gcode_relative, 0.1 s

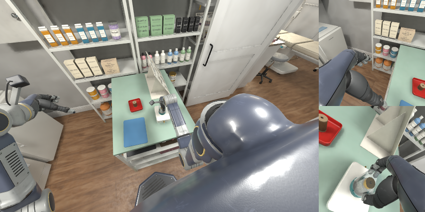R 483 -363 105, 0 2 -100, 89 -46 -1, 48, tips 15 15 125, 24 79 126, 6 78 125, -10 42 57, -22 42 51. L 559 113 412, 24 -53 -81, -93 -35 -4, 96, tips 15 12 123, 21 -106 124, 4 -106 125, -13 -107 122, -28 -104 102. Base. Head -36 52. Camera 94 -46 760, 50 -37 -79, -59 -81 0

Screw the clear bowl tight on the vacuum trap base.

T1 G91 G1 X-0.5 Y0.0 Z0.0 A0.2 B-0.1 C-11.4 S33.2
